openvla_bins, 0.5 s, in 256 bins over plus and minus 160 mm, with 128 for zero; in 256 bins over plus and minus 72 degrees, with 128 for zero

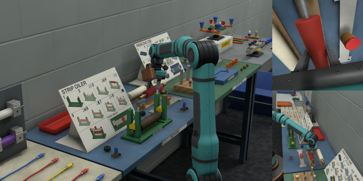R 96 1 2462, -12 98 17, 84 19 -50, 43. Base. Camera 1724, 0 -94 -34

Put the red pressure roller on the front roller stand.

128 150 136 128 128 128 76 128 128 128
